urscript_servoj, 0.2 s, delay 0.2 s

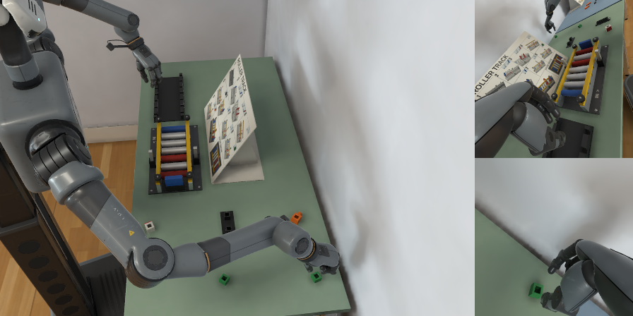R joints 23 60 -34 75 45 -43 35, 634 -499 855, 0 0 -100, 97 -26 0, 20, tips 17 21 124, 26 71 125, 6 44 75, -13 40 67. L joints 26 113 -53 112 148 -41 -80, 410 418 954, 1 0 -100, -49 87 -1, 24, tips 17 -27 123, 25 -67 125, 6 -67 125, -13 -40 67. Torso joints 715. Base. Camera 169 -945 1932, 29 63 -72, 91 -41 1
servoj([0.3989, 1.0496, -0.5896, 1.3126, 0.7912, -0.7460, 0.6172]) # right
rq_move(203) # right
set_thumb([0.017, 0.021, 0.124]) # right
set_index([0.026, 0.071, 0.125]) # right
set_middle([0.006, 0.044, 0.075]) # right
set_ring([-0.013, 0.040, 0.067]) # right
servoj([0.4528, 1.9724, -0.9320, 1.9613, 2.5830, -0.7190, -1.4023]) # left
rq_move(192) # left
set_thumb([0.017, -0.027, 0.123]) # left
set_index([0.025, -0.067, 0.125]) # left
set_middle([0.006, -0.067, 0.125]) # left
set_ring([-0.013, -0.040, 0.067]) # left
set_torso([0.715])
set_base([0.000, 0.000, 0.0000])

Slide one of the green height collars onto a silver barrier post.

servoj([0.4181, 0.9758, -0.6209, 1.1962, 0.7578, -0.6816, 0.5965]) # right
set_thumb([0.017, 0.022, 0.124]) # right
set_index([0.026, 0.071, 0.126]) # right
set_ring([-0.013, 0.041, 0.066]) # right
rq_move(191) # left
set_thumb([0.017, -0.026, 0.123]) # left
set_base([0.000, 0.000, 0.0002])
